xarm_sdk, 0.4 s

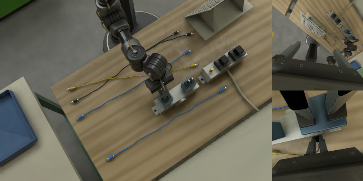R 424 -433 40, 23 -12 -97, -47 -88 0, 12. L 458 0 571, 0 0 -100, 0 -100 0, 110. Base. Camera 534 -691 1111, -19 18 -96, 87 48 -8
right.set_servo_cartesian([423.7, -433.1, 40.3, 179.9, -15.0, -28.2])
right.set_gripper_position(93)
left.set_servo_cartesian([458.1, -0.2, 570.7, -179.9, 0.1, 0.0])
left.set_gripper_position(850)
base.move(0.0, 0.0, 0.0)

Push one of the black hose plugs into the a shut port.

right.set_servo_cartesian([423.8, -433.2, 40.1, 179.9, -15.0, -27.7])
right.set_gripper_position(202)
left.set_servo_cartesian([457.1, 0.6, 571.2, -180.0, 0.0, 0.0])
